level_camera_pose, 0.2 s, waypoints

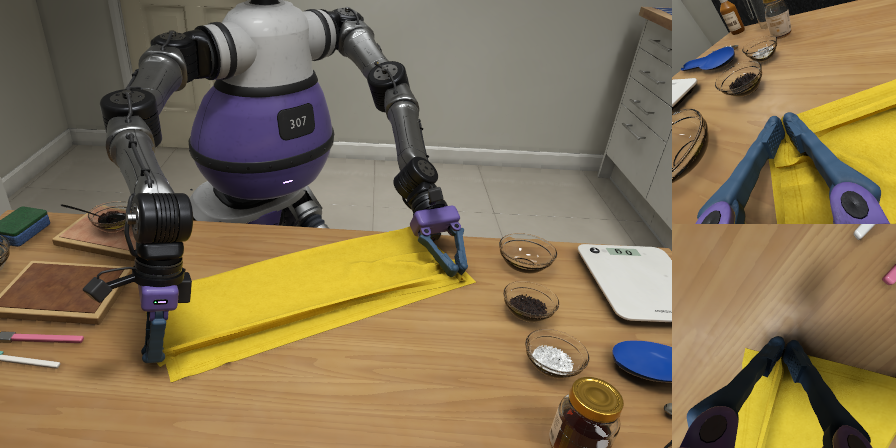R -257 586 578, -14 96 -23, -37 16 91, 2. L 233 584 798, 29 42 -86, -95 0 -32, 2. Camera 1356, 1 53 85, 100 -2 0
R436646395486596477463516591002 L558646450529542414405500468002

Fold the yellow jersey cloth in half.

R436646393486596477463517591006 L559646449530543415406500467005
